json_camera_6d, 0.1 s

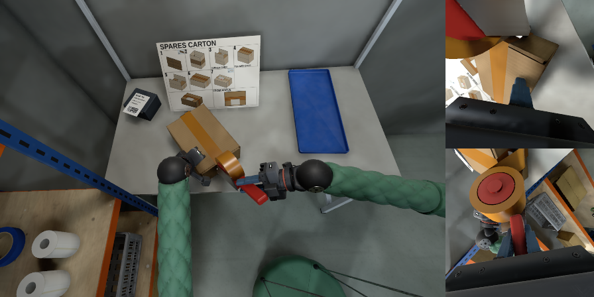R 61 115 667, -88 20 43, 41 79 46, 22. L -95 36 799, 19 -14 97, -70 67 23, 0. Base. Camera 845, -6 -44 -90
{"right": {"position": [0.061, 0.115, 0.667], "rotation": [0.244, -0.578, 0.779, 0.405, 0.790, 0.459], "gripper": 0.022}, "left": {"position": [-0.095, 0.036, 0.799], "rotation": [0.687, 0.726, -0.032, -0.701, 0.674, 0.234], "gripper": 0.000}, "base": [0.000, 0.000, 0.000]}

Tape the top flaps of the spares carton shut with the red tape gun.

{"right": {"position": [0.060, 0.114, 0.669], "rotation": [0.234, -0.604, 0.762, 0.385, 0.777, 0.498], "gripper": 0.001}, "left": {"position": [-0.095, 0.040, 0.805], "rotation": [0.685, 0.728, -0.036, -0.704, 0.674, 0.223], "gripper": 0.000}, "base": [0.000, 0.000, 0.000]}
